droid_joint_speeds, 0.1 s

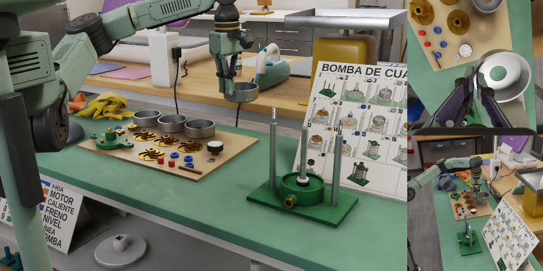R joints -34 107 76 89 73 104 47, 735 -114 202, 1 0 -100, 96 -28 0, 4. Torso joints 618. Base. Camera -210 -719 495, 75 55 -36, 58 -81 -4

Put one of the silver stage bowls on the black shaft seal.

[0.28, 0.26, -0.15, -0.02, -0.27, 0.13, -0.38, 1.00, 0.000, 0.000, 0.000, 0.00]
